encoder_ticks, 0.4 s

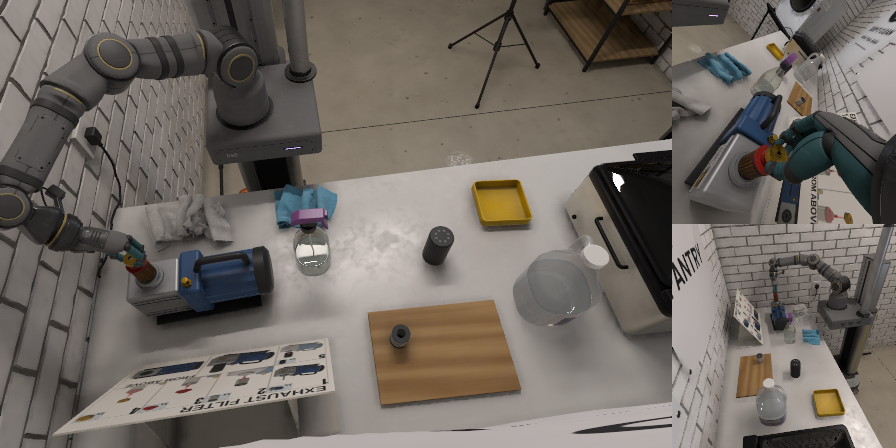R joints 61 61 53 55 -8 88 -103, 489 -219 230, 1 0 -100, 19 98 0, 21, tips 14 22 104, 19 56 106, 3 54 106. Torso joints 593. Base. Camera 879 139 923, -51 6 -86, 14 99 -2
2745,2743,2645,2673,1955,3050,875,21,14,22,104,19,56,106,3,54,106,593,0,0,2048

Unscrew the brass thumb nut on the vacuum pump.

2699,2779,2640,2587,1927,3133,814,25,13,19,105,19,57,106,3,57,105,594,0,0,2048
